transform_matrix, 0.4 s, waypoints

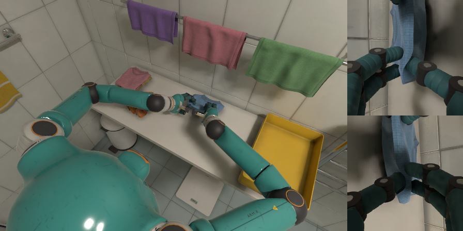R 587 -32 945, 68 48 -56, 63 2 78, 0, tips 0 -8 143, 12 8 145, -12 11 146. L 579 52 943, 76 -24 -60, -62 -3 -78, 2, tips 0 9 144, 12 -10 146, -12 -10 146. Base. Camera 35 -258 1667, 48 37 -79, 58 -81 -2
right matrix: -0.384 0.628 0.677 0.587 0.879 0.025 0.476 -0.032 0.282 0.777 -0.562 0.945; gripper: 0.000; thumb: 0.000 -0.008 0.143; index: 0.012 0.008 0.145; middle: -0.012 0.011 0.146
left matrix: -0.171 -0.621 0.765 0.579 -0.970 -0.030 -0.242 0.052 0.173 -0.783 -0.597 0.943; gripper: 0.002; thumb: 0.000 0.009 0.144; index: 0.012 -0.010 0.146; middle: -0.012 -0.010 0.146
base: 0.000 0.000 0.000

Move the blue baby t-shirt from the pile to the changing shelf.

right matrix: -0.341 0.732 0.589 0.562 0.881 0.031 0.471 -0.033 0.327 0.680 -0.656 0.911; thumb: 0.000 0.003 0.138; index: 0.012 0.000 0.141; middle: -0.012 0.000 0.142
left matrix: -0.144 -0.725 0.674 0.556 -0.968 -0.038 -0.248 0.050 0.206 -0.688 -0.696 0.910; gripper: 0.000; thumb: 0.000 0.004 0.142; index: 0.012 -0.005 0.144; middle: -0.012 -0.006 0.144
